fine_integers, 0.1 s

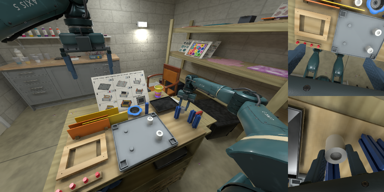R 495 -500 87, -11 17 -98, -86 -51 1, 37. L 494 0 416, 0 0 -100, 0 -100 0, 110. Base. Head -23 33. Camera 112 -35 534, 77 -33 -54, -39 -92 0
49472,-50011,8693,-26363,14976,2795,3660,49388,23,41566,-31415,-3,2,11000,0,0,0,-4004,5733

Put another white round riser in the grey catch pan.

49452,-49948,13664,-26369,14975,2821,2354,49378,34,41571,-31416,-2,-1,11000,-12,-11,0,-4004,5733
